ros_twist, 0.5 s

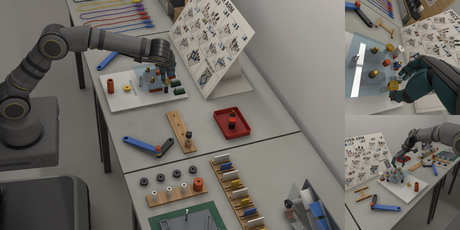R 574 67 80, 1 -1 -100, 50 87 -1, 36, tips 13 15 104, 18 64 105, 3 63 105. Camera 353 -1159 1134, 14 69 -71, 99 -16 4

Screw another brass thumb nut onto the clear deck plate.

twist: {linear: {x: -0.001, y: -0.001, z: -0.020}, angular: {x: 0.00, y: 0.00, z: 0.46}}
gripper: {position: 0.036}
thumb: {thumb_x: 0.000, thumb_y: 0.000, thumb_z: 0.000}
index: {index_x: 0.000, index_y: 0.000, index_z: 0.000}
middle: {middle_x: 0.000, middle_y: 0.000, middle_z: 0.000}
